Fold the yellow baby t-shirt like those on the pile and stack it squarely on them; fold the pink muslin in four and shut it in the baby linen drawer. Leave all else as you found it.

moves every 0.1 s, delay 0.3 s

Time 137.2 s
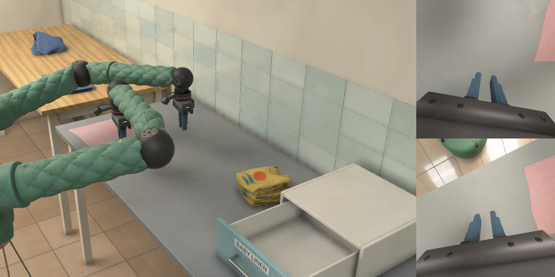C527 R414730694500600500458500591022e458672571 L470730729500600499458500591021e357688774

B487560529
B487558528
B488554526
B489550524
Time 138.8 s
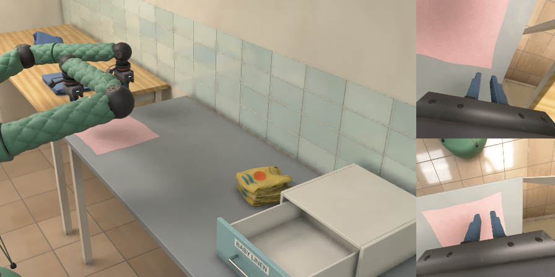C527 R353731764500600500441500581022e418672657 L401731810500600499441500580021e277688834

hold
hold
hold
R499499499 L499499499
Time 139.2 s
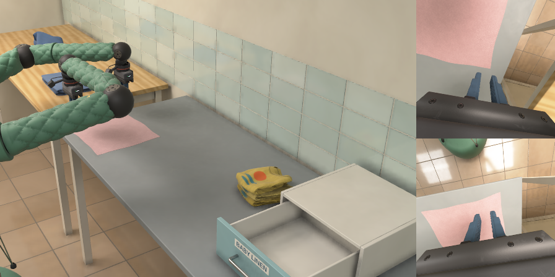C527 R352730764500600500441500581022e418672657 L400730810500600499441501580021e277688834

R496503502 L499503499
R493507504 L499508500
R491511507 L499512501
R491512508 L499513501
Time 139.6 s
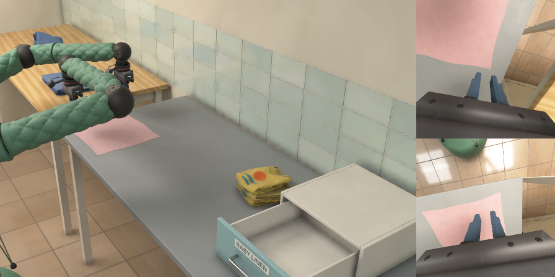C527 R352731764500600500441500581022e418672657 L401731810500600499441501580021e277688834

R490515508 L499515501
R491516507 L499517501
R492517506 L499518501501499500500
R493518505501499500500 L500518500
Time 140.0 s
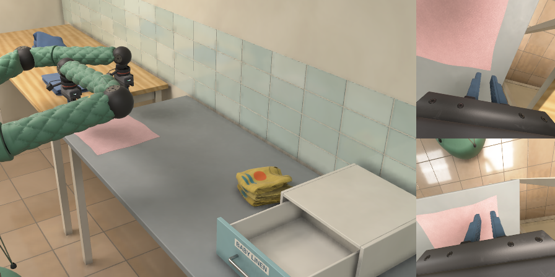C527 R348736767500600500441500581022e417674662 L400736811500600499441501580021e276691835

R495518503 L500518499e507511498
R496518501 L500518499e506509498
R498517500 L499516499
R499516500e500511504 L499514499
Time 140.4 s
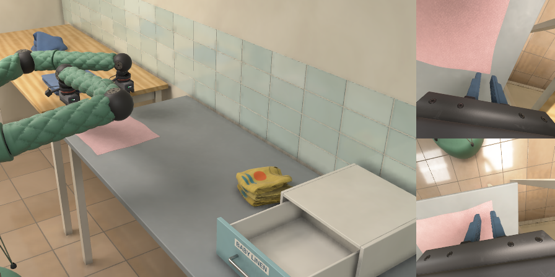C527 R345744770500600500440500580022e416678666 L400745812500600500440500580021e276695835

R499513499 L500512499
R499512498 L500510498
L500505498
R500501499
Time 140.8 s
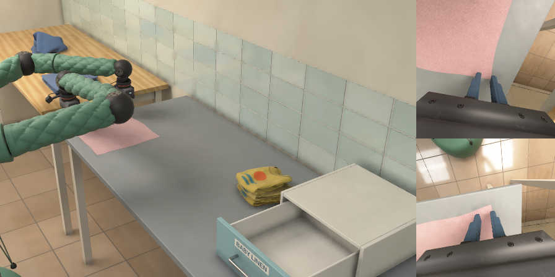C527 R345752771500600500440500580022e416682668 L400752812500600500440500580021e275698836

L499498499
hold
hold
hold
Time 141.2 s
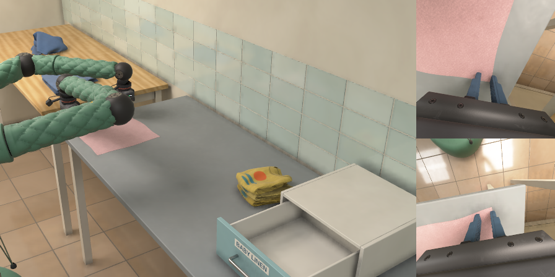C527 R345755771500600500440500580022e416684668 L400755812500600500440500580021e276699836

R500500499 L500500498
R500502499 L501502498
R499503499 L501504498
R499503499 L500503498
R500502499 L499502498
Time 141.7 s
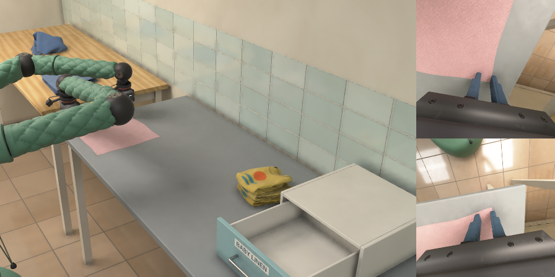C527 R345755771500600500440500580022e416684668 L400755812500600500440500580021e275699836

R500501499 L499501499
R500502499500500500497 L500501499
L500502499
R500501499
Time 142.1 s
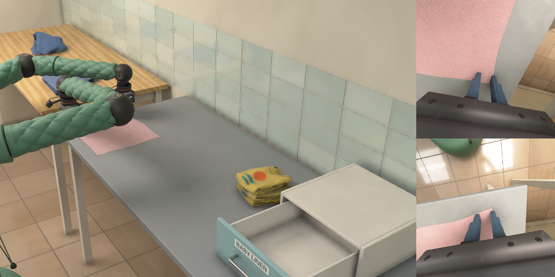C527 R345756771500600500440500580022e416685669 L400756811500600500440500580021e276700836

hold
L500501499
hold
R500501498500500500497 L500501499500500500495
L501501498
R501501497500500500496 L501501497500500500490
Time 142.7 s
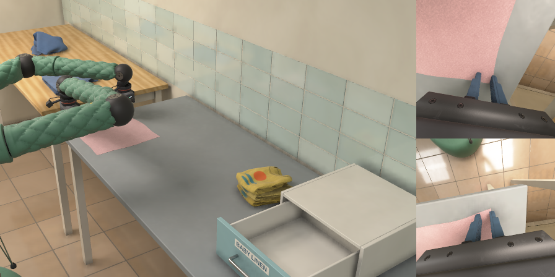C527 R345756771500600500440500580019e416685669 L400756811500600500440500580021e276700836

R501501496 L501501497
R501501496500500500496 L501501497500500500497
R501501497 L501501497
R502501497500500500497 L501501497500500500497
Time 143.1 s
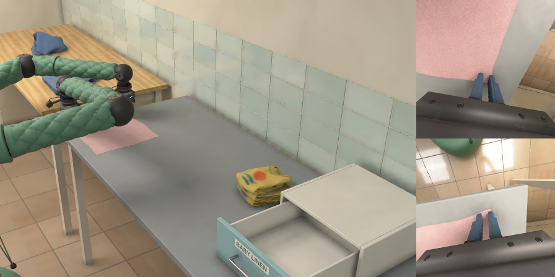C527 R345756770500600500440500580013e416685668 L401756811500600500440500580012e276701835

R502501496 L501501497
R501501496500500500495 L501501497500500500495
R501501497 L501501497
R501501497
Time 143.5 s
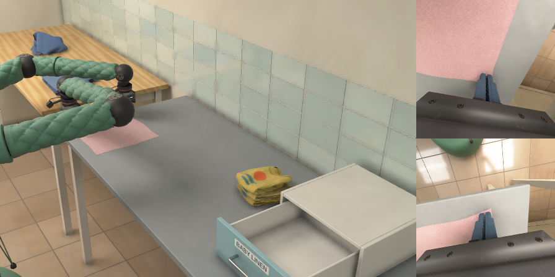C527 R345756770500600500440500580002e417685668 L401756810500600500440500580003e277701835

hold
hold
hold
hold
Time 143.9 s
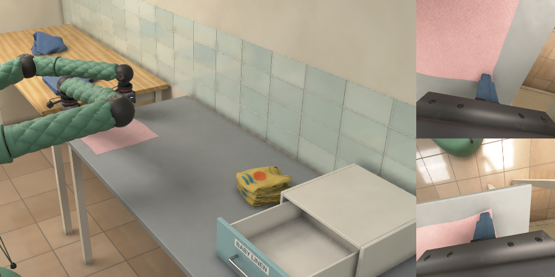C527 R346756769500600500440500580000e417685667 L402756810500600500440500580000e277701835

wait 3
R500498498 L500499499
R500496498500500500520 L500496498501499500520
R501494497 L501494497
R502493496500500500537 L501492496500500500537
R503494494 L501493496
R503496494 L502496496
L502498496
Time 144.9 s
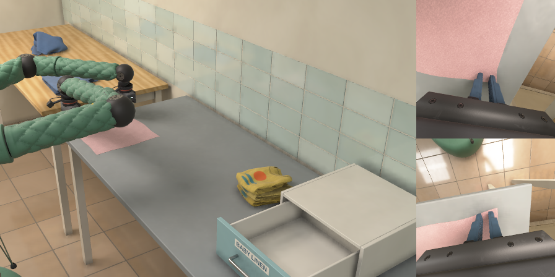C527 R346755769500600500440500580020e417685666 L402756809500600500439500580020e278700835

R501499498
hold
hold
hold
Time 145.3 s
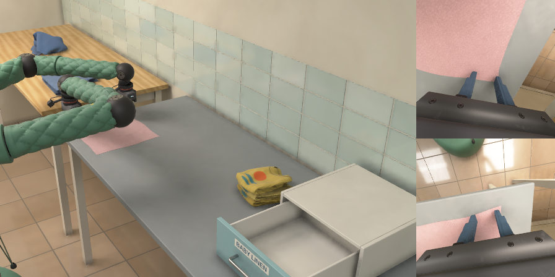C527 R347754767500600500440500580040e418684664 L403754808500600500440500580040e279700834

R500499500 L499499498
R500501502 L499501498
R500502503 L498501498
R500501502 L498501498
R500500501
hold
